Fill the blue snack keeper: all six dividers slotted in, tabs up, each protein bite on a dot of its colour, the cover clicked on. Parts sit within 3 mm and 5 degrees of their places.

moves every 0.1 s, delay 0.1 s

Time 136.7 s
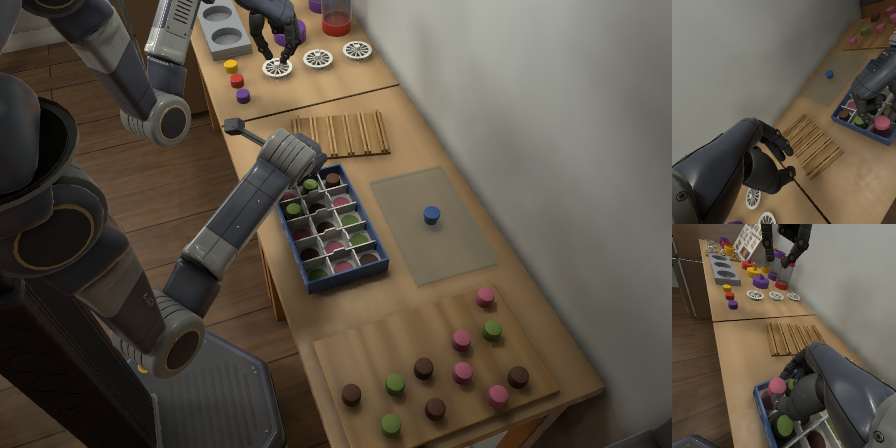C552 R474698428472595517544497590012t515528624i515566625m506543571r490540564l478539557e438670332 L469664476500600500400500506013t515467624i524439626m506439626r490460566l478461559e418668436

hold
hold
R499499499
R499503498
R499508497
R499514497
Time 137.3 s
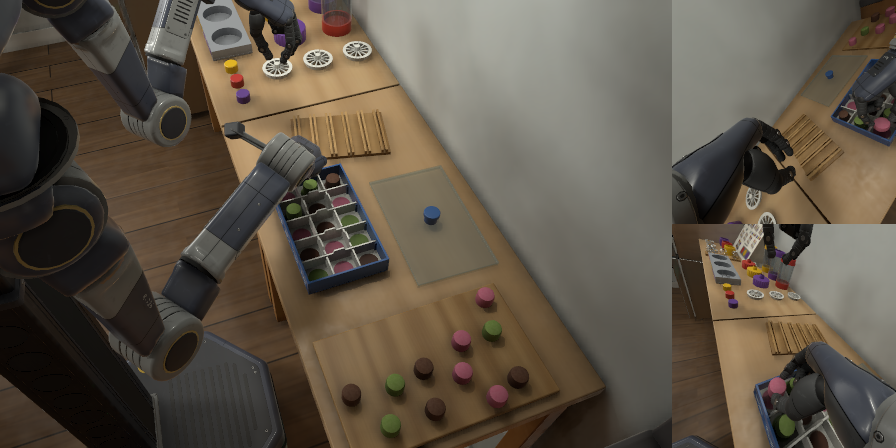C552 R473699428472595517544496590012t515528624i515566625m506543571r490540564l478539557e438670331 L469664476500600500400500506013t515467624i524439626m506439626r490460566l478461559e418668436

R499518498
R499517498
R499511499
R499505499
hold
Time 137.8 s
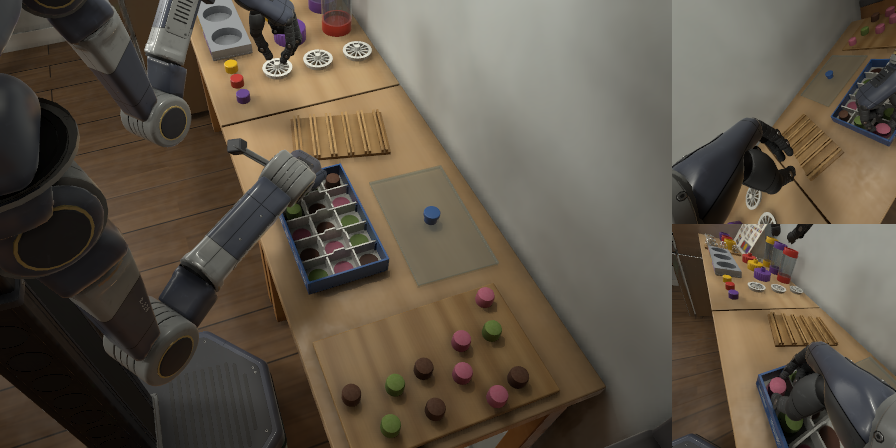C552 R473707428472594517544496590012t516528624i515566625m506543571r490540564l478539557e436670330 L469664476500600500400500506013t515467624i524439626m506439626r490460566l478461559e418668436

hold
hold
hold
R500501499t500501500i500498500
R500501498t500499500i500499500
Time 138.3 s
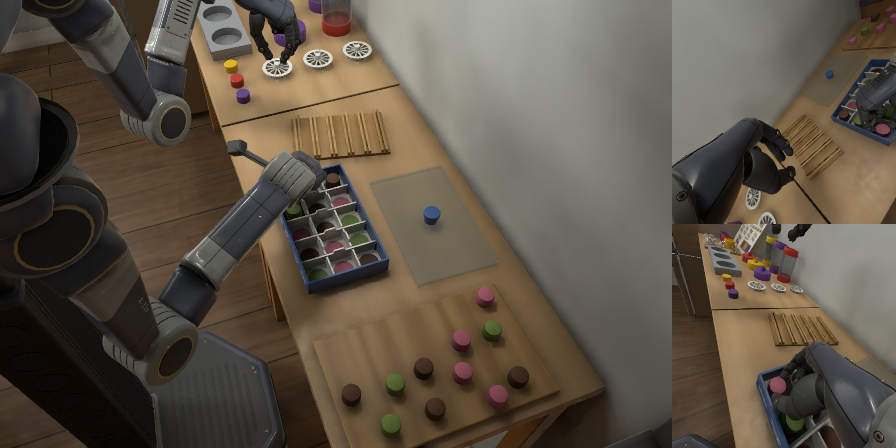C552 R473708428472595517544496590011t516529624i515567626m506543571r490540564l478539557e436670330 L469664476500600500400500506013t515467624i524439626m506439626r490460566l478461559e418668436

Rt500498500i500501500
Rt499496500i500503500
R499498499t499495500
R499495499i500503500
R500486498t499494501
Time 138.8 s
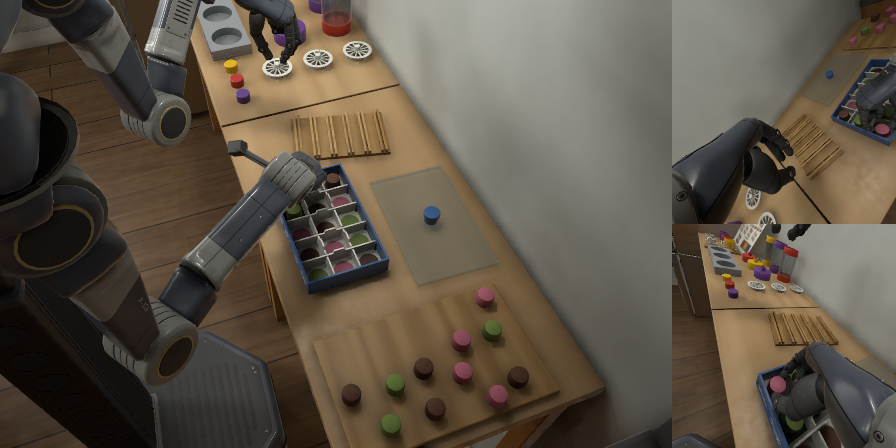C552 R473708428472595517544497590013t516528624i515569626m506543571r490540564l478539557e436670330 L469664476500600500400500506013t515467624i524439626m506439626r490460566l478461559e418668436

R504477495500501500500
R517475487500504500500t500496501
R532479478500506500500t500499500i500499500m500500501r500500501l500500501
R543487471500507501500m500500502r500500502
R549494467499508501500t500501500l501500502
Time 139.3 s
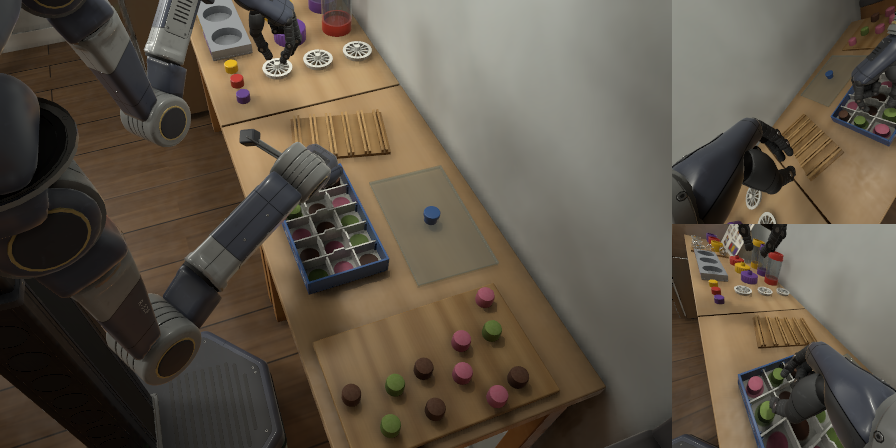C552 R483697421473595519549496587019t515523625i515571626m506543572r490540564l478539558e437670330 L469664476500600500400500506013t515467624i524439626m506439626r490460566l478461559e418668436

R550499465499509500500m500500502
R550499465499508500500r500500501
R550499465499508500500
R551499465500508500500
R550500465500508500500e520495509
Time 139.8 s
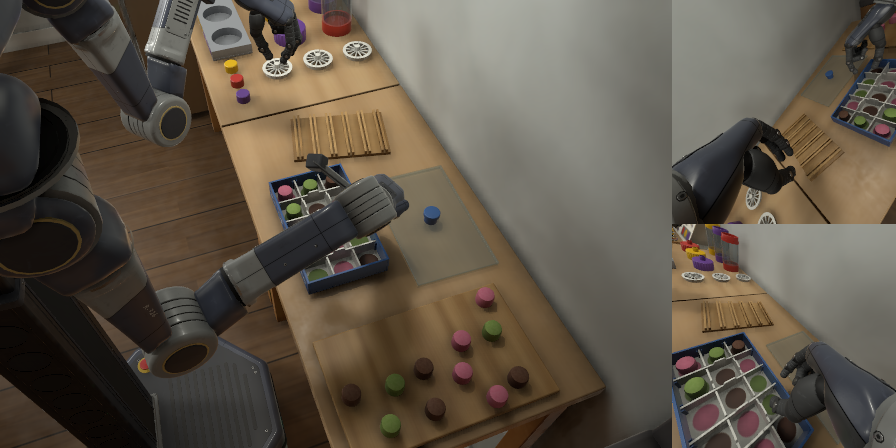C552 R512696402476595522563498578018t515524625i515570626m506543574r490540566l479539559e444669332 L469664476500600500400500506013t515467624i524439626m506439626r490460566l478461559e418668436

R550500465499509500500
R549499466499509500500
R550499465499509500500
R550499465499508500500
R549500466500508500500
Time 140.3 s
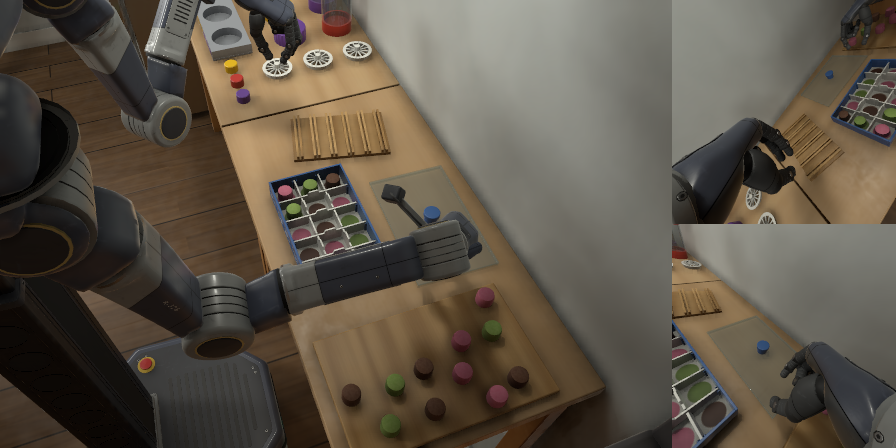C552 R540697383478594525574500567018t515524625i515570626m506543574r490540566l479539560e457665335 L469664476500600500400500506013t515467624i524439626m506439626r490460566l478461559e418668436

R546504468500508499500
R540508472499507499500
R527512481499506500500
R513514490500504500500
R504510496500502499500
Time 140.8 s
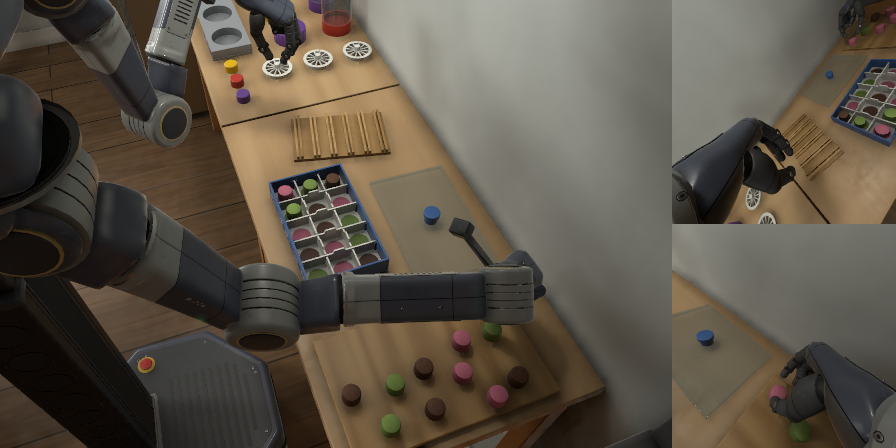C552 R561701369480594527582501557018t515524625i515570626m506543574r490540566l479539560e473656334 L469664476500600500400500506013t515467624i524439626m506439626r490460566l478461559e418668436

hold
hold
hold
R499504500t500498500i500502500
R499509500
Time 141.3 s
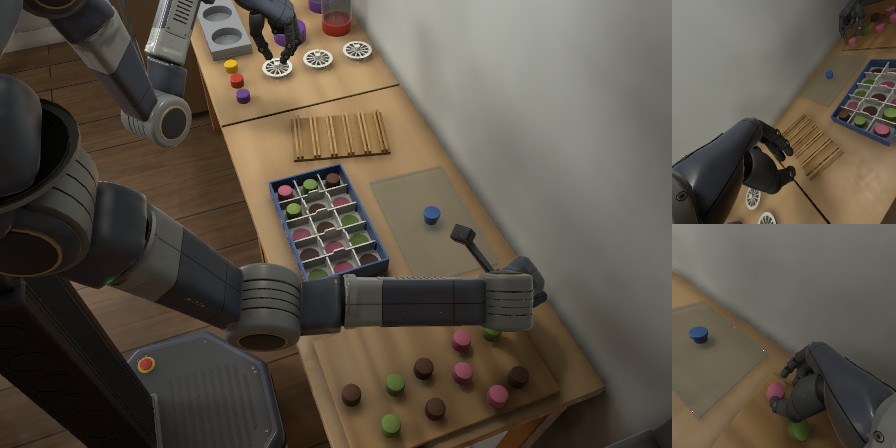C552 R562703368482594527583500556018t515524625i515570626m506543574r490540566l479539560e474656333 L469664476500600500400500506013t515467624i524439626m506439626r490460566l478461559e418668436

R499509499
R499507499
R499504500
hold
hold
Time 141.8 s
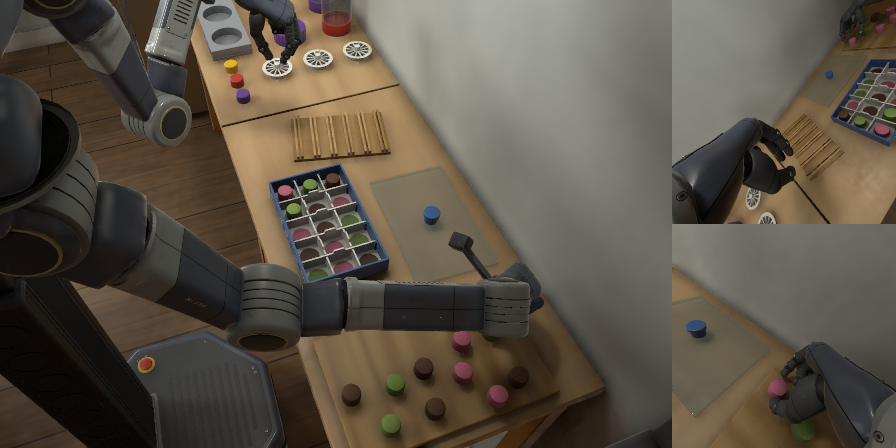C552 R562707369482594527583500556021t515522625i515572626m506543574r490540566l479539560e474656333 L469664476500600500400500506013t515467624i524439626m506439626r490460566l478461559e418668436

Rt500506500i500495500
Rt500507500i500494500
Rt500507500i500494500
Rt500506500i500493500
Rt500502499i500496499
Rt500503499i500496499m500500499r500500499l500500499
R498498499m500500498r500500498l500500498
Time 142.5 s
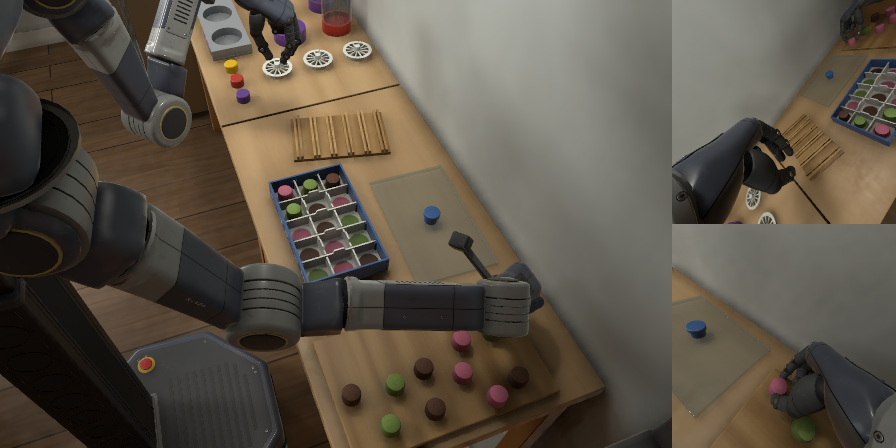C552 R562707369482594527583500556012t515528625i515566626m506543574r490540566l479539560e474656333 L469664476500600500400500506013t515467624i524439626m506439626r490460566l478461559e418668436

R498490499m500500497r500500497
R498480500
R496474501500499500500
R491473503500497500500
R476478511500494500500
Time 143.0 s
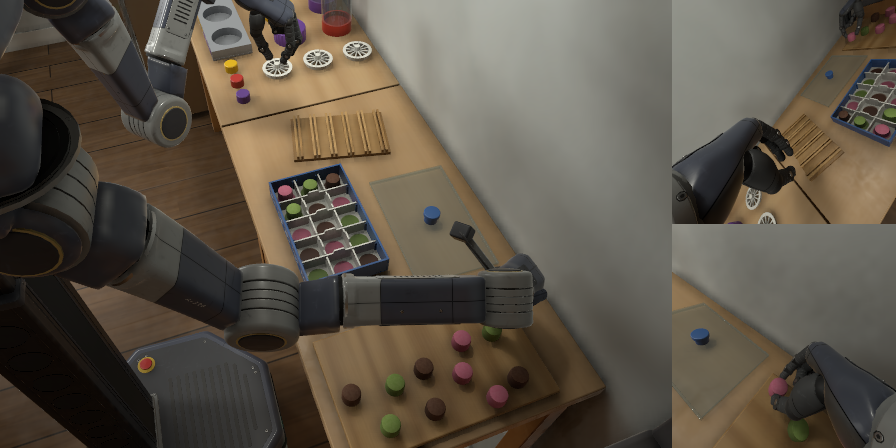C552 R561700369482594527583500556013t515527625i515566626m506543571r490540563l479539558e473657334 L469664476500600500400500506013t515467624i524439626m506439626r490460566l478461559e418668436

R460484518500491500500
R451491522500490500500
R447496523500490501500
R446499524500489501500
R447500524500489501500
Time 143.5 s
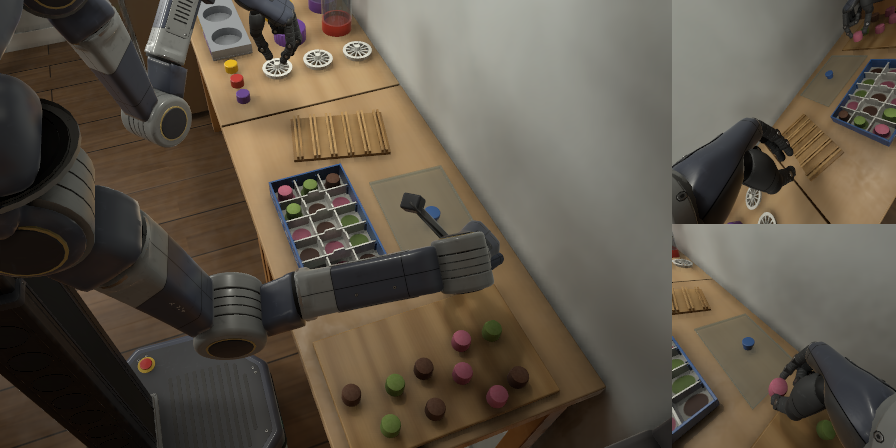C552 R540693378478595524573500568013t515527625i515566626m506543571r490540563l479539557e460664334 L469664476500600500400500506013t515467624i524439626m506439626r490460566l478461559e418668436

R447500524500489501500
R447500524501489500500
R447500524501490500500
R447499524500490501500
R447499524500489501500
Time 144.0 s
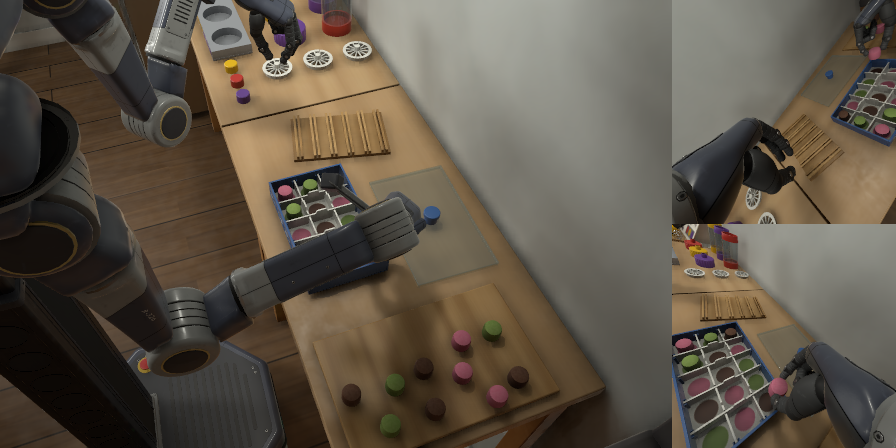C552 R511693392474595519558499582013t515527625i515566626m506543571r490540563l479539557e444669331 L469664476500600500400500506013t515467624i524439626m506439626r490460566l478461559e418668436

R448500523500489500500
R452504521500490500500
R458508518501492501500
R474513511501495501500
R489515504500497500500
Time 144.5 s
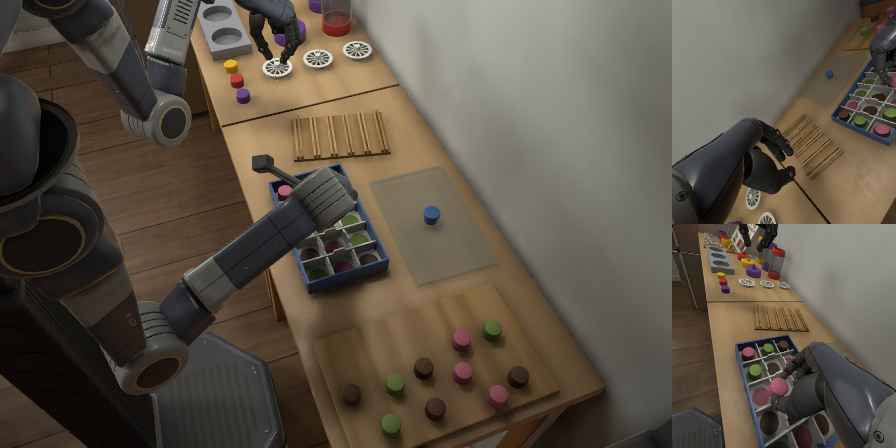C552 R484694404471595514542500591013t515527625i515566626m506543571r490540563l479539557e433671327 L469664476500600500400500506013t515467624i524439626m506439626r490460566l478461559e418668436

R497510500
hold
hold
hold
hold
R500506499
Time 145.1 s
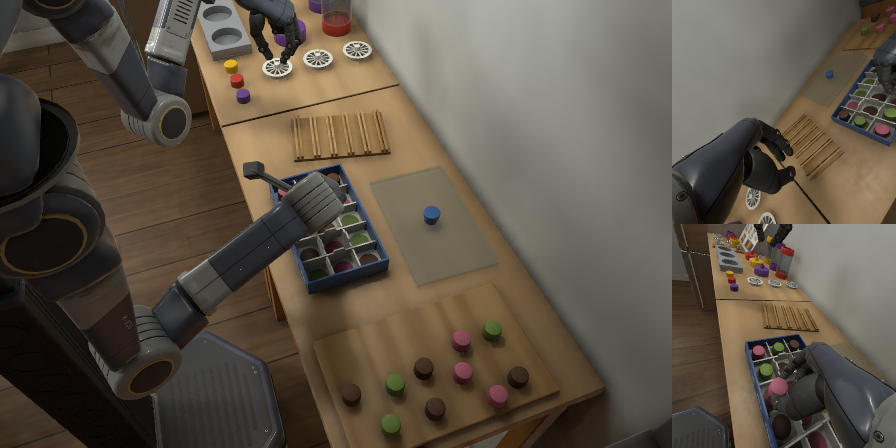C552 R482699405470595513539500592013t515527625i515566626m506543571r490540563l479539557e432671326 L469664476500600500400500506013t515467624i524439626m506439626r490460566l478461559e418668436

R500513498
R500517498
R500518499
R499514499
R499508499
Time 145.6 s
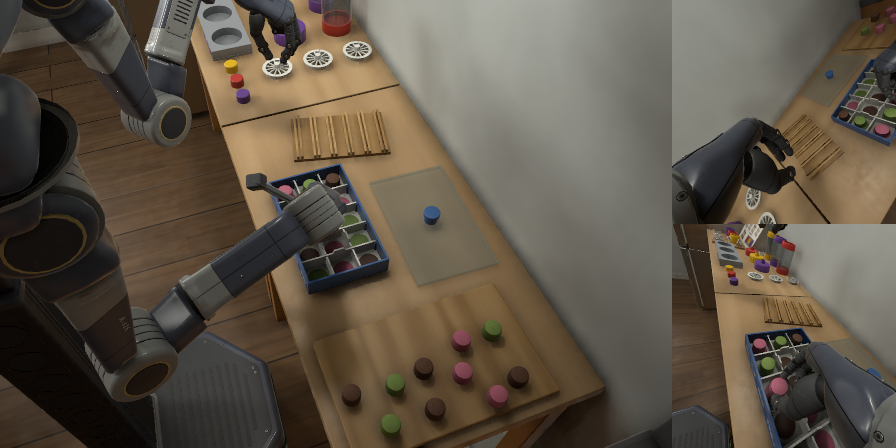C552 R482706405470595513539500592013t515527625i515566626m506543571r490540563l479539557e431671325 L469664476500600500400500506013t515467624i524439626m506439626r490460566l478461559e418668436

hold
hold
hold
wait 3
R500499498
hold
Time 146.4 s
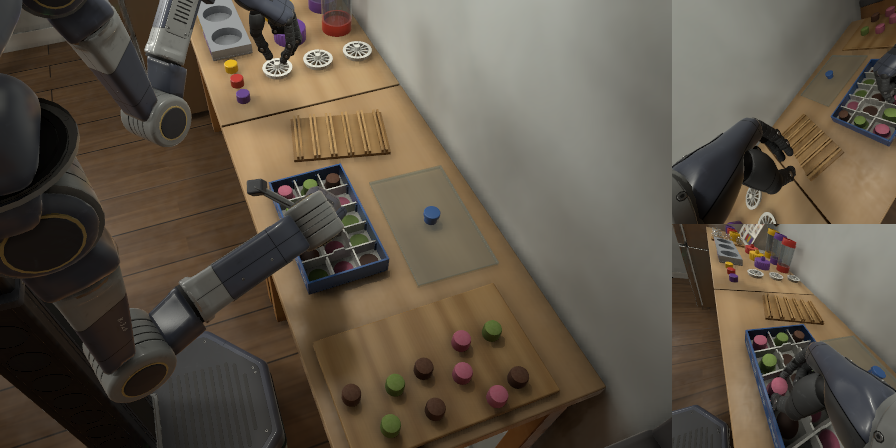C552 R482708405470595513539500592012t516528625i515566626m506543571r490540563l479539557e430671325 L469664476500600500400500506013t515467624i524439626m506439626r490460566l478461559e418668436

hold
hold
R500500498t499501499i500498499
R500501498t499500500i500499500
Rt500498500i500501500
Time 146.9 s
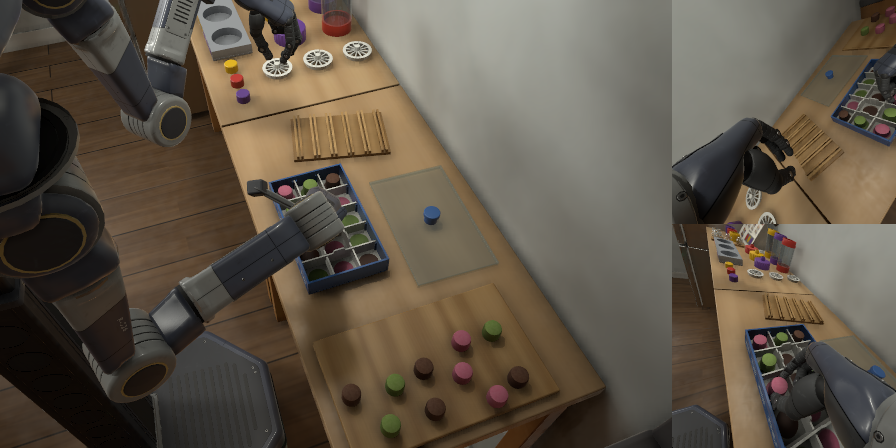C552 R482708405470595513539500592012t517528624i515567626m506543571r490540563l479539557e430671325 L469664476500600500400500506013t515467624i524439626m506439626r490460566l478461559e418668436

Rt499496500i500503500
R499498499t499495500i500504500
R499495499t499494500i500504500
R500487498t499493501i500504500
R503479496500500498500t499493501i500504500
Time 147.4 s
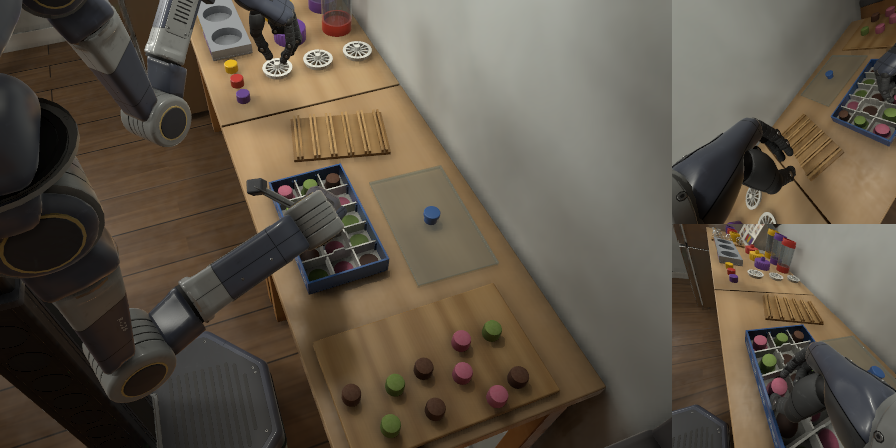C552 R482707405470595513539500592016t516526624i515571626m506543571r490540563l479539557e430671325 L469664476500600500400500506013t515467624i524439626m506439626r490460566l478461559e418668436

R512476488499500495500t500496501i500501500
R523477478497500492500t500501500i500499500m500500502r500500501l500500501
R534485470497500490500t499503500i499498500r500500502l500500502
R540493465497500489500t499503499i500498499m500500502
R542498463496500489500m500500502r500500502
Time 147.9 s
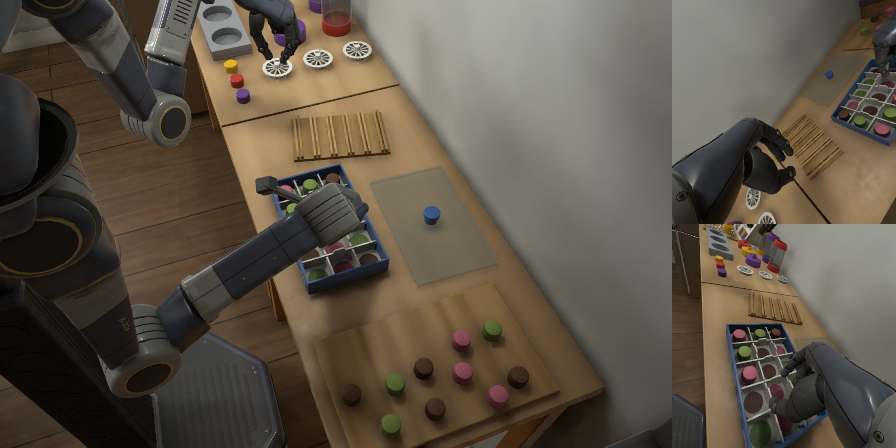C552 R495697394483598509540498592020t516523625i515572626m506543573r490540565l479539559e432671326 L469664476500600500400500506013t515467624i524439626m506439626r490460566l478461559e418668436

R543499462496500488500i500499500
R542499462496500488500
R542499462496500488500
R542500462496500488500i500499500
R542500463497500488500
